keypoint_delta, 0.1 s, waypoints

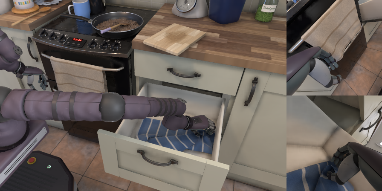R 298 884 783, 38 91 14, 87 -40 28, 32, tips 15 19 139, 21 66 141, 4 66 140, -13 66 137, -28 69 121. L -550 746 959, 0 100 0, -66 0 -75, 25, tips 15 -22 140, 21 -61 141, 4 -62 141, -13 -62 136, -27 -65 120. Camera 1391, 0 64 77, 100 0 0

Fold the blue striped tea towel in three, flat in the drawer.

R500500500495502499505498501t500497500i499502500m501502501r501503499l500501500 L500500500498499496504499503t500500500i500500500m500500500l500500501
